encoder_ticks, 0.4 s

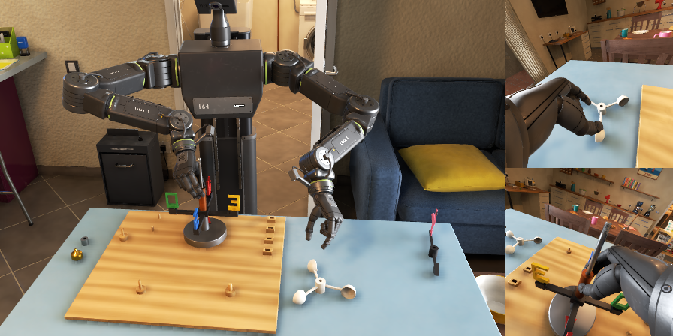R joints 96 40 -110 125 32 -66 126, 510 -51 154, 21 40 -89, 96 -24 12, 14, tips 13 26 104, 20 53 105, 5 53 105, -8 33 51, -18 33 47. L joints 67 47 -77 88 33 -54 104, 670 238 101, 35 -37 -86, -78 -62 -5, 23, tips 13 -14 105, 12 -64 105, 5 -36 62, -9 -34 53, -18 -33 49. Torso joints 721. Base. Camera 1603 70 797, -88 1 -47, 3 100 -2
3145,2499,791,3470,2407,1295,3484,14,13,26,104,20,53,105,5,53,105,-8,33,51,-18,33,47,2809,2584,1166,3052,2419,1429,3230,23,13,-14,105,12,-64,105,5,-36,62,-9,-34,53,-18,-33,49,721,0,0,2048

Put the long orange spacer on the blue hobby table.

3183,2507,815,3481,2466,1286,3457,0,13,33,102,19,50,105,5,49,104,-8,34,48,-18,34,44,2809,2671,1193,3274,2418,1301,3289,23,13,-15,105,13,-63,105,5,-36,62,-9,-34,54,-18,-33,49,721,0,0,2048
